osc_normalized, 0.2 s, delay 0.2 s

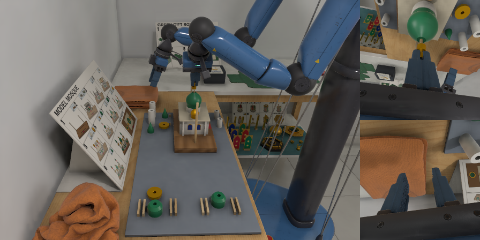R 624 -196 128, 34 6 -94, -17 98 0, 40. L 461 27 222, 1 -47 -88, 100 1 0, 3. Base. Camera 556 904 574, -4 -86 -51, -100 4 2

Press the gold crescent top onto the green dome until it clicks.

[0.000, 0.000, 0.000, 0.000, 0.000, 0.000, 0.16, 0.002, -0.007, -0.041, 0.012, -0.001, -0.001, 1.00, 0.000, 0.000, 0.000]
